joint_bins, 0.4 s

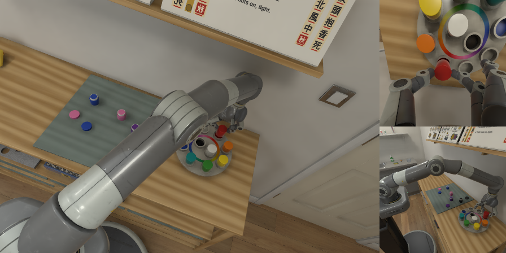R joints 28 64 2 52 -23 75 -141, 718 -331 88, 0 0 -100, -8 100 0, 35, tips 0 -31 175, 30 96 176, 0 28 177, -30 95 176. Torso joints 805. Base. Camera 85 -201 926, 57 1 -82, 29 -94 19

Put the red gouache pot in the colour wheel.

128 127 128 129 128 127 128 34 128 128 128 128 128 128 128 128 128 128 128 128 128 128 128 128
